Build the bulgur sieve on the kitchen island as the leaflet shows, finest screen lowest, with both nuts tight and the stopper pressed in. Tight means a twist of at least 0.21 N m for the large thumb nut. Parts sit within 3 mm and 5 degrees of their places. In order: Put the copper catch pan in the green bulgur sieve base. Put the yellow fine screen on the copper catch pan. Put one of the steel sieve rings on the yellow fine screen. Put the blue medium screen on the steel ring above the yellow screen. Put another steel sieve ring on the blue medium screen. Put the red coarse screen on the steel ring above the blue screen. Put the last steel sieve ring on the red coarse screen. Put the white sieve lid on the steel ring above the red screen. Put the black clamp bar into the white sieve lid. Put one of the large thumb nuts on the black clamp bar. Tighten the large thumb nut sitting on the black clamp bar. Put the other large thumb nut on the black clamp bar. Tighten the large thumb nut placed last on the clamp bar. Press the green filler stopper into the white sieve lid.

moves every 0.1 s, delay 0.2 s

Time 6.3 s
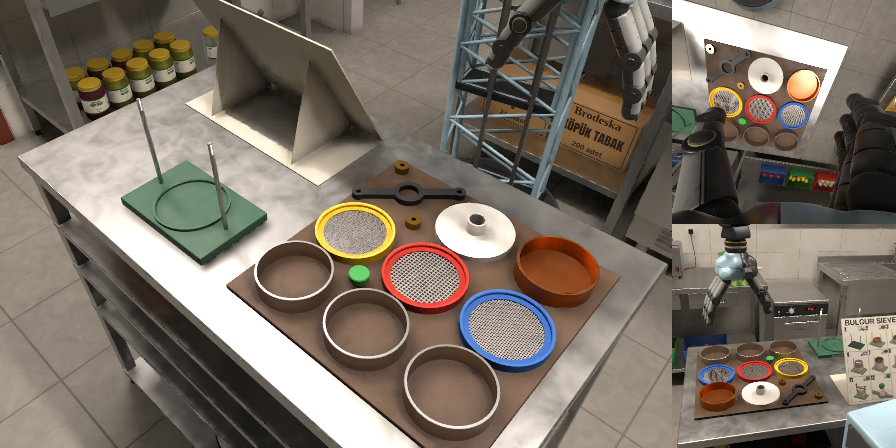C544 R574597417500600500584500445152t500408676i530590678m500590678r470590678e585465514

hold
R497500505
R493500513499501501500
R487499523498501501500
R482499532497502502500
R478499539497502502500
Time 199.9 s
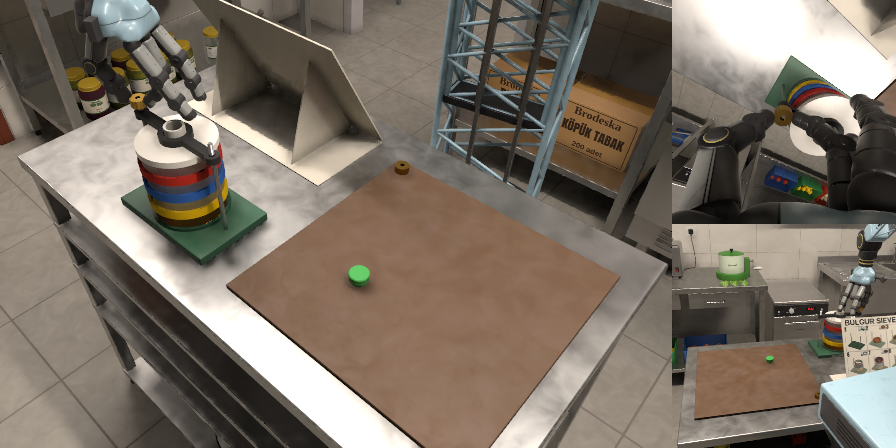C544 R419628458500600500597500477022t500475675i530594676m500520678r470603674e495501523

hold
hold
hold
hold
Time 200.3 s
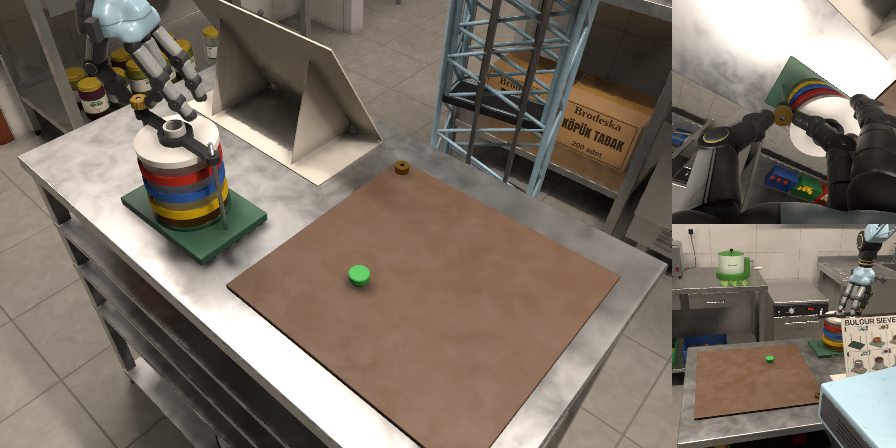C544 R419628458500600500597500477022t500475675i530594676m500520678r470603674e495501523

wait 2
R500500500500502500500
R500500500500507500500
R500500500500513500500
R500499500500517500500
R500499500500519500500
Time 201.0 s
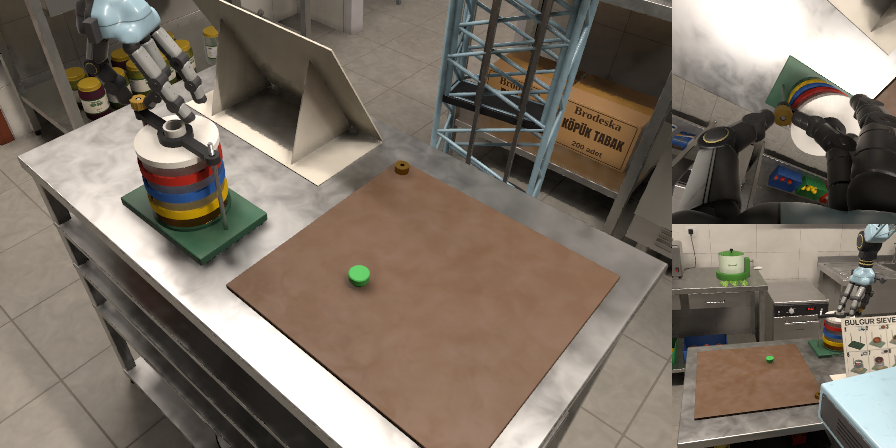C544 R419628458501600500596500471022t500475675i530594676m500520678r470603674e495501523

R500499500500520500500
R500500500500520500500
R500500500500520500500
R500500500500519500500
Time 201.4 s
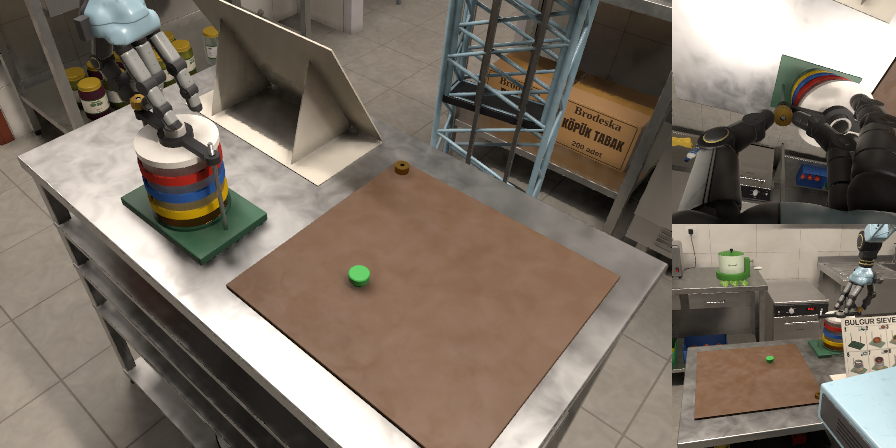C544 R419628458501600500585500447022t500475675i530594676m500520678r470603674e497501520

R500499500500519500500e507498490
R500499500500520500500
R500499500500520500500
R500500500500520500500
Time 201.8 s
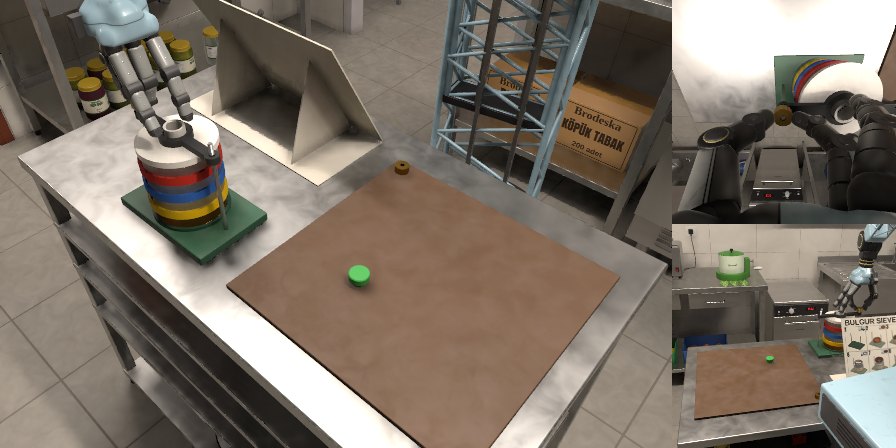C544 R419628458501600500567499426022t500475675i530594676m500520678r470603674e498500518

R500500501501519500500
R500500500500519500500
R500500500500520501500
R500500500500520501500
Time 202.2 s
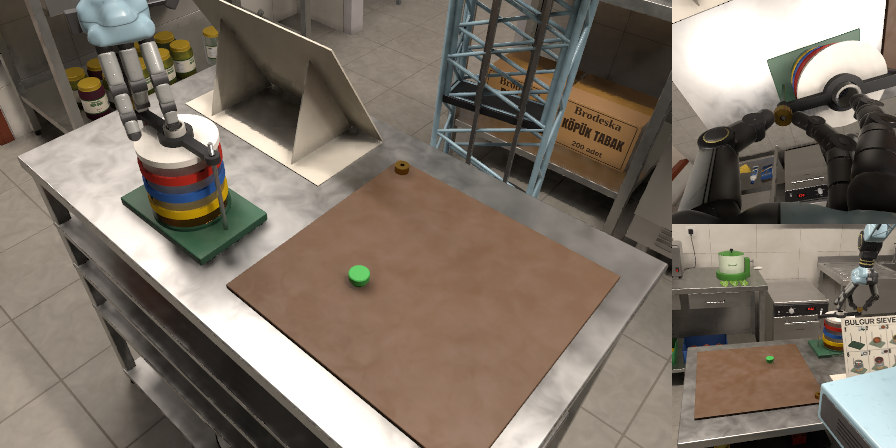C544 R419628458501600500544500410022t500475675i530594676m500520678r470603674e500500514

R500500500500520500500
R500500500500519500500
R500500501500517500500
R501500500500514500500
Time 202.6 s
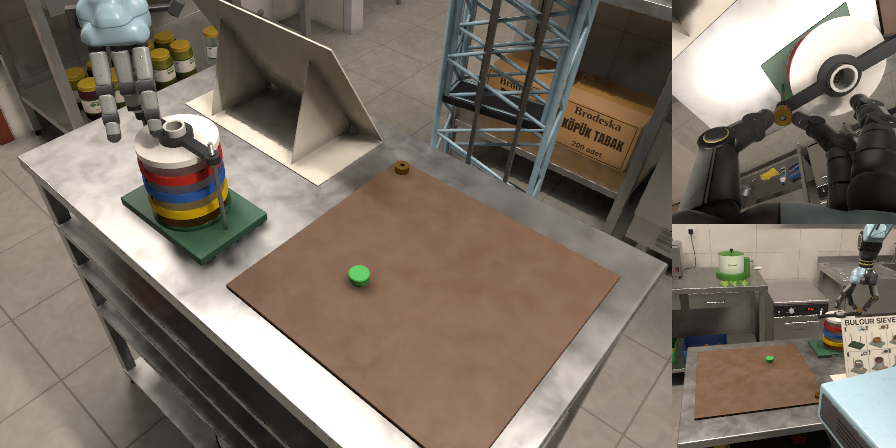C544 R418628458500600500517500401022t500475675i530594676m500520678r470603674e502500512

R501500500500511500500
R500501499500508500500
R500501500500506500500
R500501500
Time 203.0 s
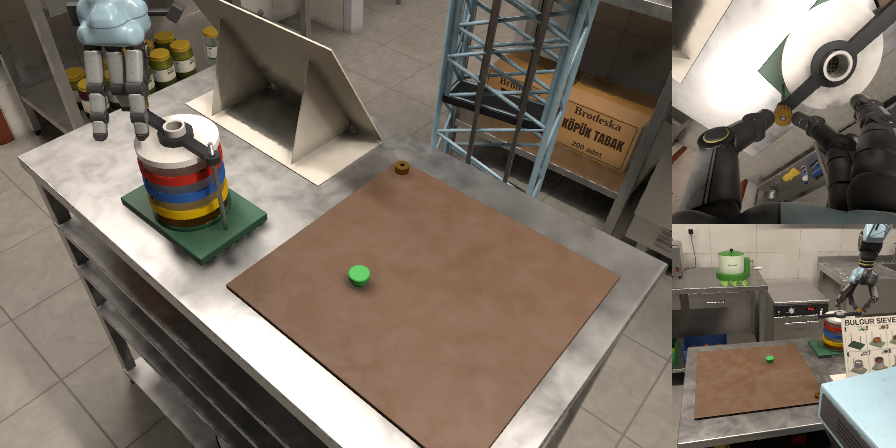C544 R419628458500600500498500400022t500475675i530594676m500520678r470603674e504500510

R501501501
R501501500
hold
R501499500
hold
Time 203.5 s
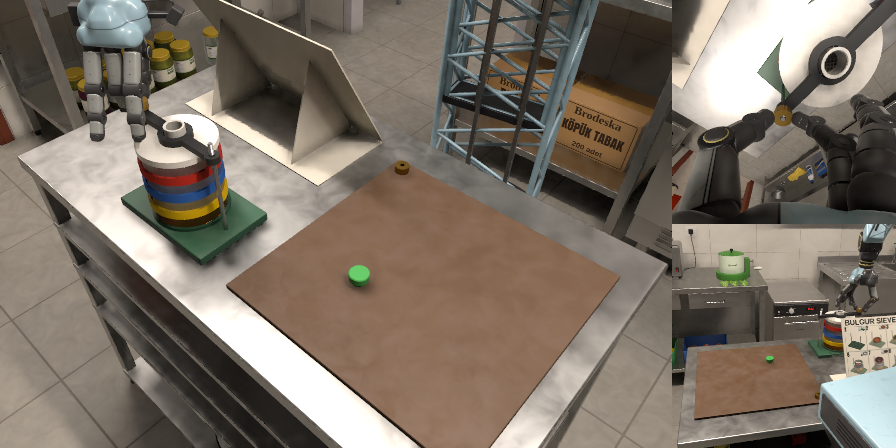C544 R418629458500600500494500400022t500475676i530594676m500520678r470603674e504500509

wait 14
R501500500t500505498m500492497r500503498
Rt500501500m500498500r500501499
Rt500499500m500501500r500501500
hold
Rt500499500m500501500
Rt500499500
Rt500496500i500506497m500505500r500504498
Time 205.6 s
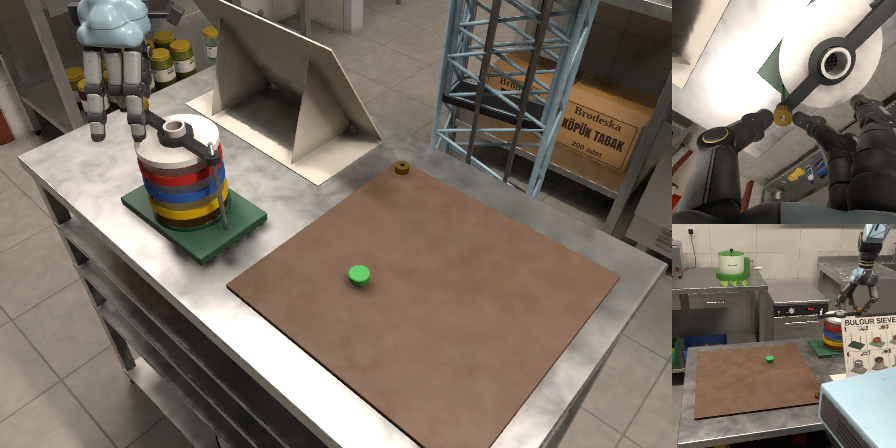C544 R419629458500600500495500400025t500474676i530594676m500522678r470602674e504500509

Rt500496500
Ri500506497r500504497
Rt500499500i500513492r500508494
Rt500501500i500516490m500501500r500511492
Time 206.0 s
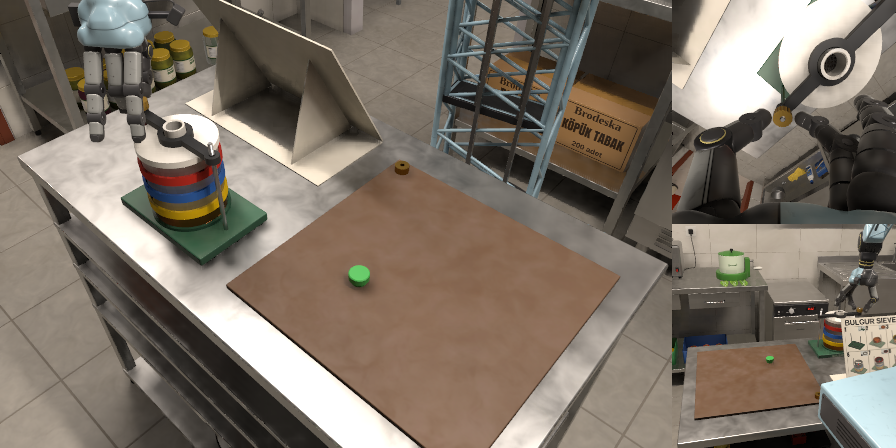C544 R419629458500600500495500400033t500470676i530599674m500526678r470605672e504500509

Rt500501500i500515490r500519486
Ri500511493
Ri500508494r500511491
Ri500507495
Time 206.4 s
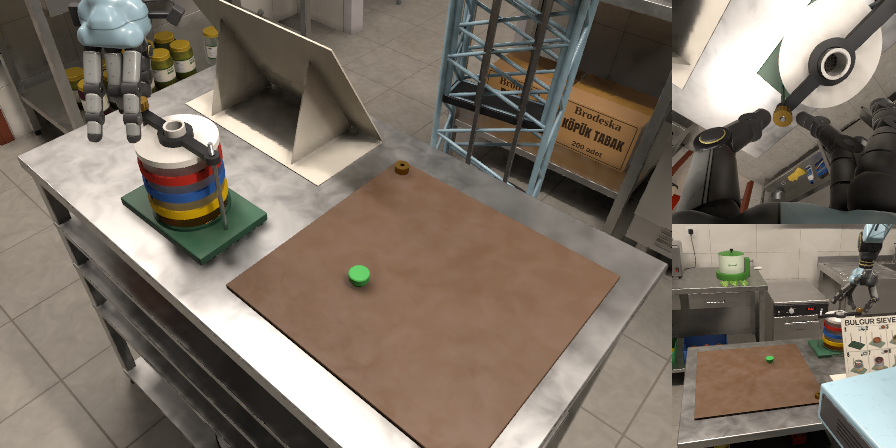C544 R419629458500600500495500400034t500470676i530615664m500527678r470615665e504500509

Ri500505496r500505496
R500501500500504500500
R500502500500509500500
R500503500500512500500i500501498
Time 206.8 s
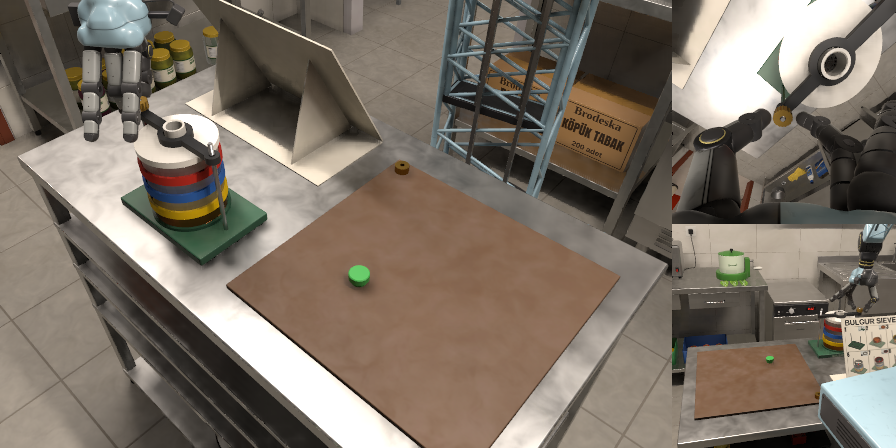C544 R419629458500600500494500400034t500470676i530624657m500527678r470622660e504500509

R500503500500512500500
R500503500500512500500i500503497
R500503500500512500500i500503497
R501503500500509500500i500503497
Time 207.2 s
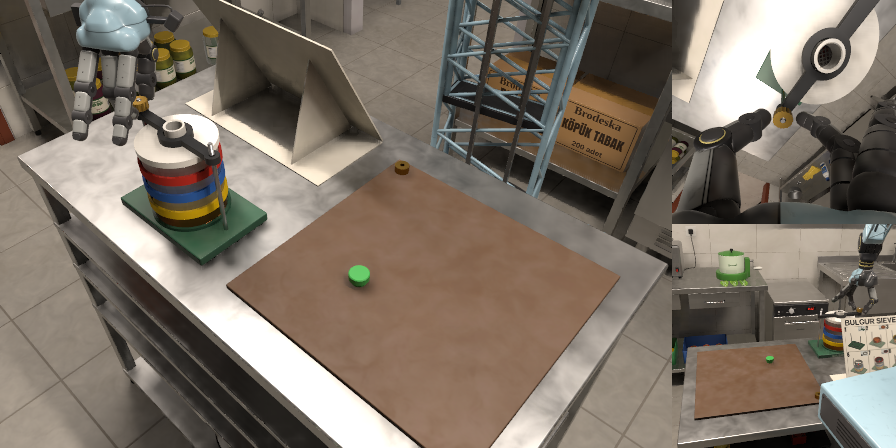C544 R419630458500600500478500402034t500470676i530620661m500527678r470625657e504500508

Ri500503497
Ri500503497
Ri500503497
Ri500503497
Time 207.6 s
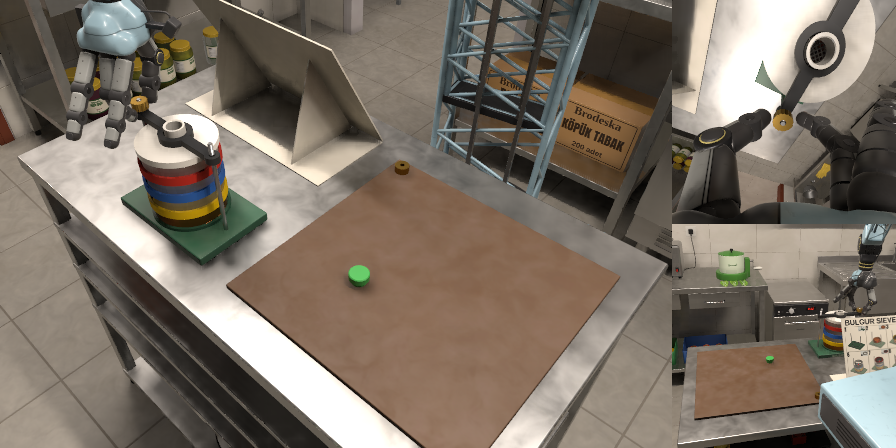C544 R419631458500600500469500405034t500470676i530619662m500527678r470625657e505501506

Rt500503500i500506494m500498500
Rt500505500i500507494m500495500
Rt500505500
Rt500505500m500495500
Rt500500499m500495500
Rt500502499m500498499
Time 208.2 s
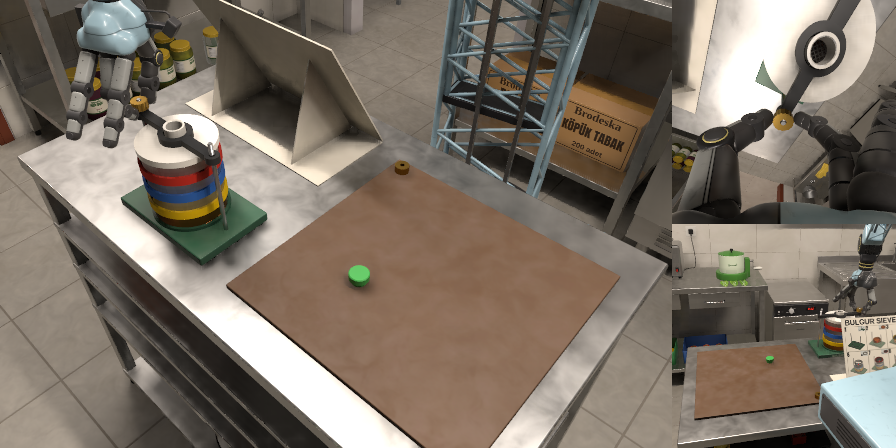C544 R419631458500600500469500405026t500474676i530623659m500523678r470625657e505501506

Rt500505499i500499501m500494498r500497502
Rt500508498i500494505m500490496r500493506
Ri500490508r500493506
Rm500490497r500492506
Rt500507498i500492506r500492506
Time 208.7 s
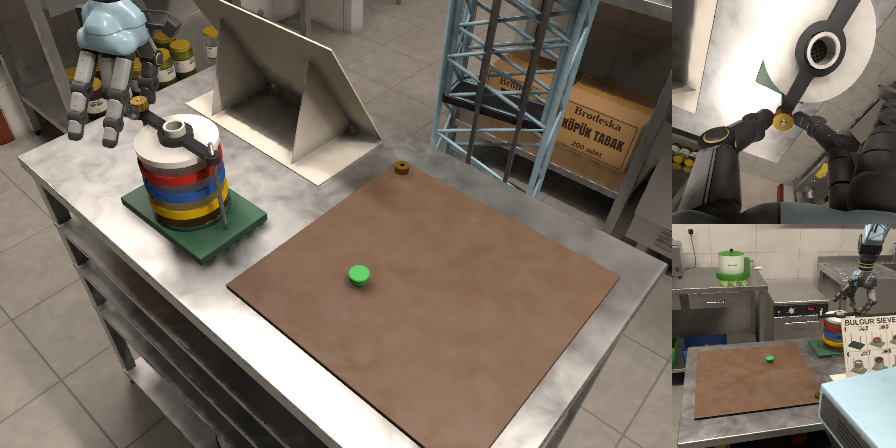C544 R419631458500600500469500405024t500475676i530621660m500522678r470620661e505501506

Ri500492505r500492506
Ri500492505r500492505
Ri500492505r500492505
Ri500492505r500492505
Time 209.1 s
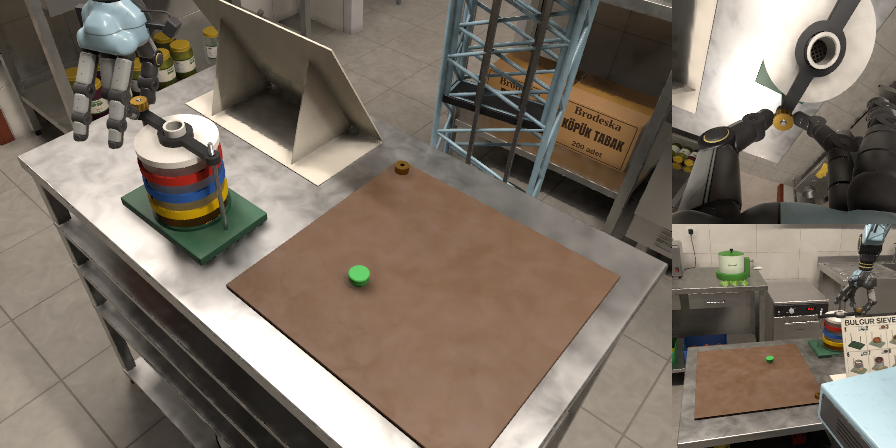C544 R419631458500600500469500405023t500475676i530610668m500521678r470611668e505501506

Ri500492505r500492505
hold
hold
R500499500500502500500
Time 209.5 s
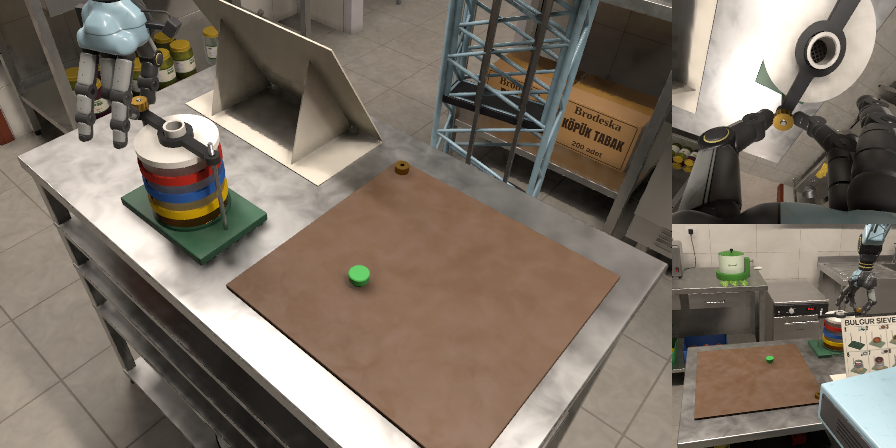C544 R419631458500600500469500405023t500475676i530601674m500521678r470601674e505501506

R500499500500508500500
R500500500500514500500
R500500500500516500500
R500500500500517500500
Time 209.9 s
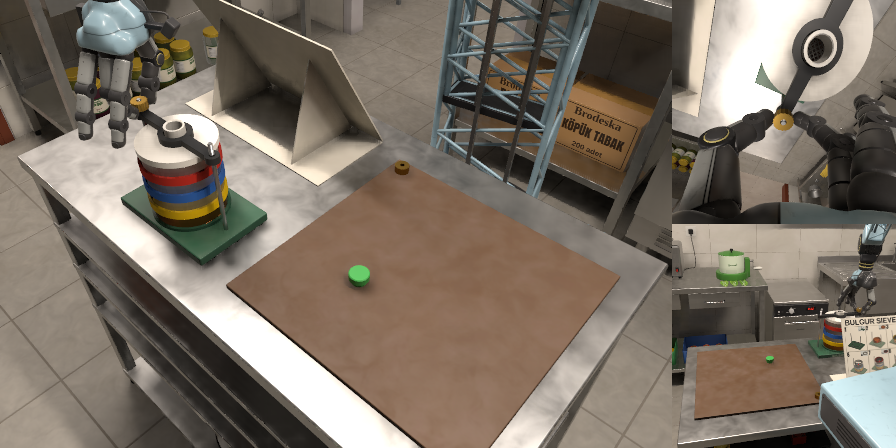C544 R419631458500600500462500407023t500475676i530599675m500521678r470599675e505501506

R500499500500517500500
R500499500500517500500
R500500500500516500500
R500500500500516500500
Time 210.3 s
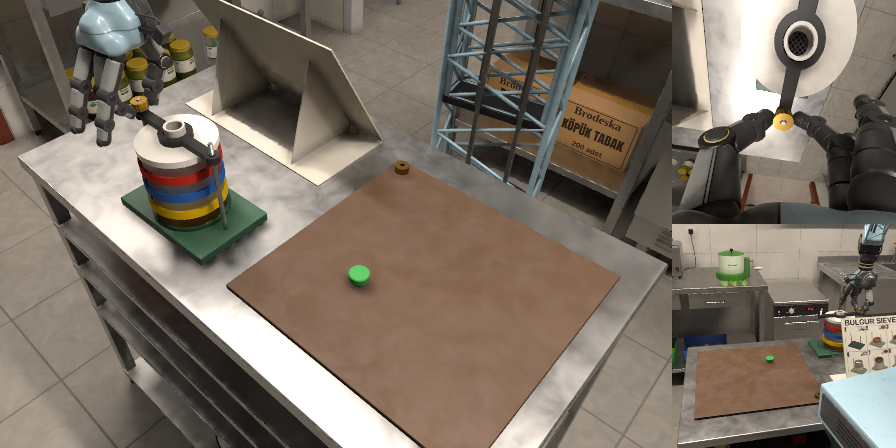C544 R419631458500600500442500419023t500475676i530599675m500521678r470599675e507501504

R500500499500516500500
R500500500500517500500
R500499500500517500500
R500499500500517500500
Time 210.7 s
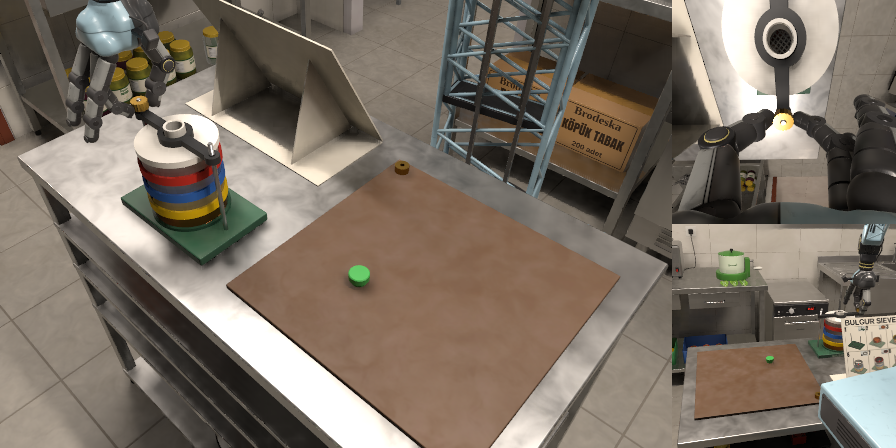C544 R419631458500600500425500434023t500475676i530599675m500521678r470599675e508502502

R500500500500516500500
R501500500500516500500
R501500500500516500500
R500500500500517500500
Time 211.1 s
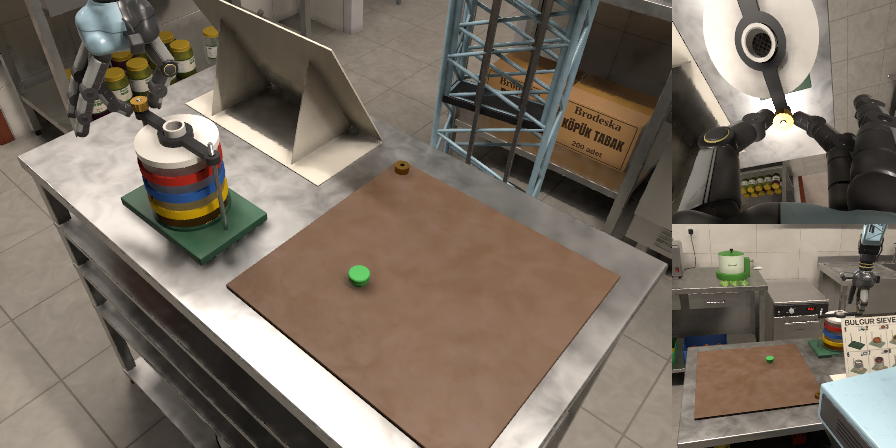C544 R419631458500600499412500453023t500475676i530599675m500521678r470599675e509502499

R500500500500517500500
R500500500500515500500
hold
R500500500500503500500
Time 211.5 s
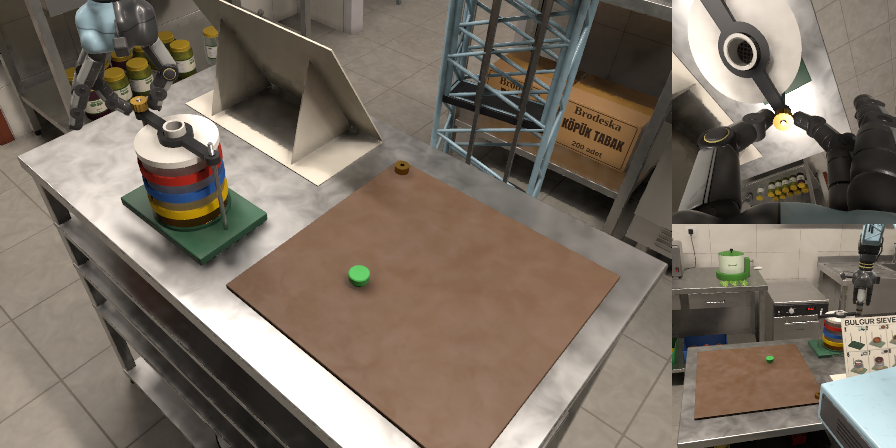C544 R419631458500600499403500475023t500475676i530599675m500521678r470599675e511503497

hold
hold
R500500500500504500500
R500500500500517500500
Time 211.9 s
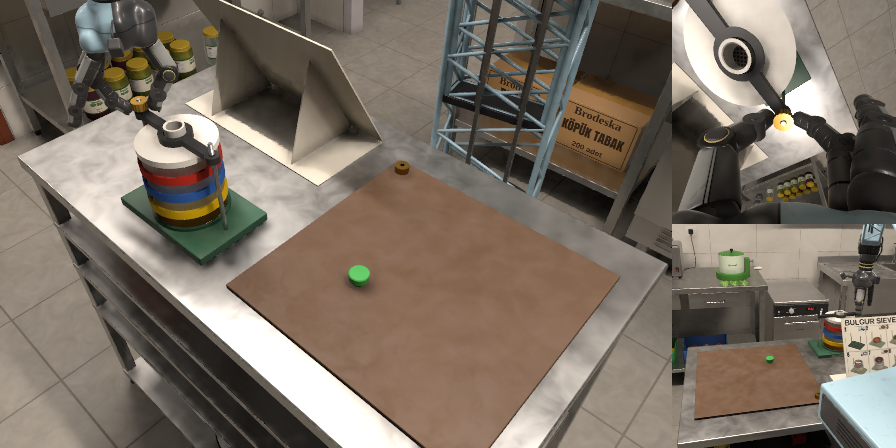C544 R419631458500600499402500480023t500475676i530599675m500521678r470599675e511503496

R500500500500530500500
R500500500500537500500
R500500500500539500500
R500500500500539500500
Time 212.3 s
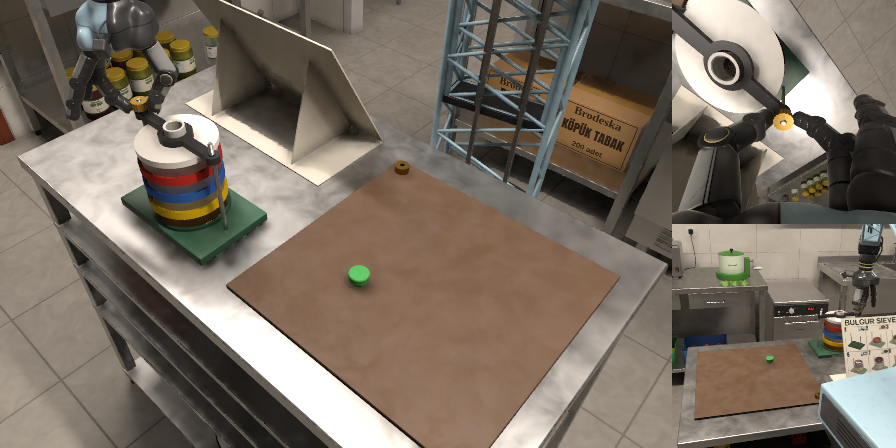C544 R419631458500600500400500507023t500475676i530599675m500521678r470599675e512504495

R500499498499538500500
R499501498500492500500
Rt500508498m500492497
R499500499
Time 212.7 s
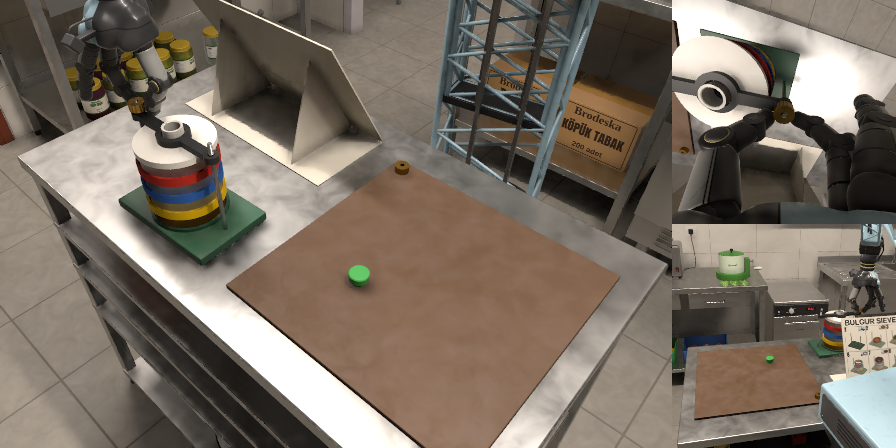C544 R419631460500600500416501555019t500476676i530599675m500518677r470599675e515505490

hold
Rm500492498
R500500500500500500500t500503499m500494498
Rt500501500m500498500
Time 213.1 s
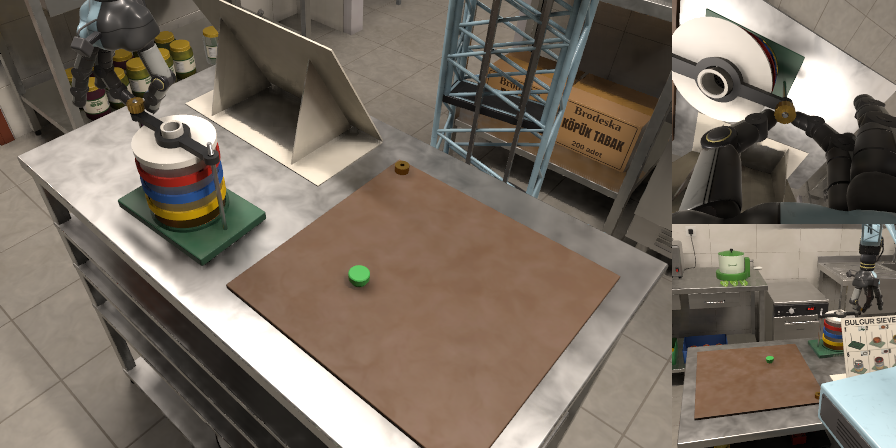C544 R419631460500600500406500534017t500479675i530599675m500519677r470599675e514505492

Rt500499500m500501500
hold
Rt500498500m500501500
hold
Rt500496500m500503500
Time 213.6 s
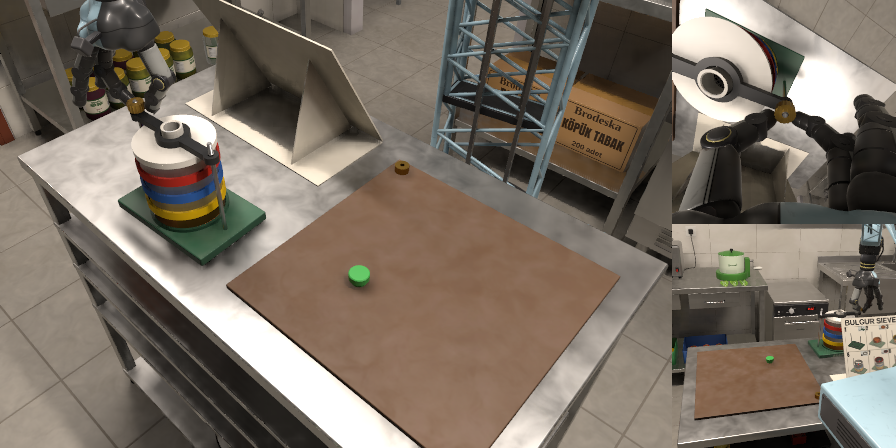C544 R419631460500600500406500534019t500478675i530599675m500520677r470599675e514505492

Rt500494500i500510494m500506500r500510494
Ri500514491m500507500r500514491
Ri500515490m500504500r500515490
Ri500514490r500514490
Rt500499500i500512490r500512490
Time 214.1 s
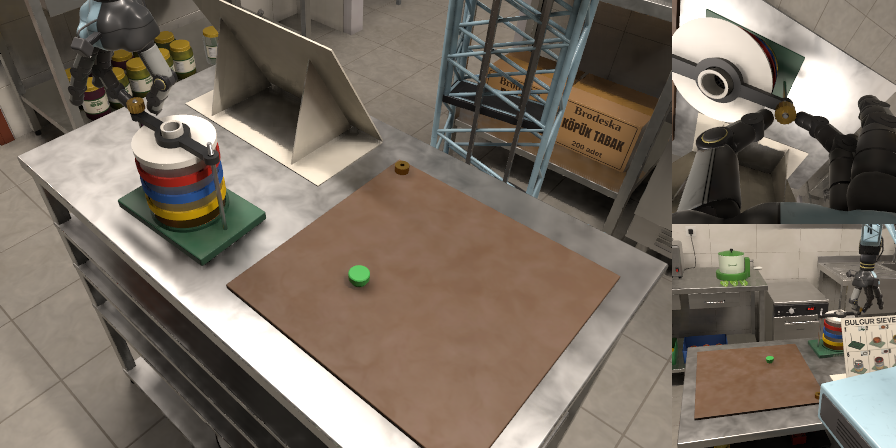C544 R419631459500600500406500534030t500473675i530606671m500526677r470606671e514505492

Ri500509493r500509493
Ri500506495
Rr500503498
hold
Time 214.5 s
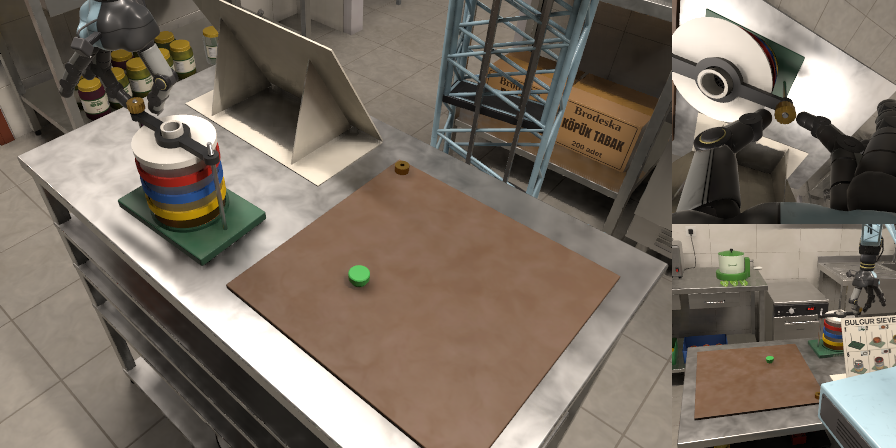C544 R419631460500600500406500534033t500471675i530622659m500527678r470622659e514505492

Ri500502498
R500500499r500501499
R500500498500499500500
R500500497500498500500
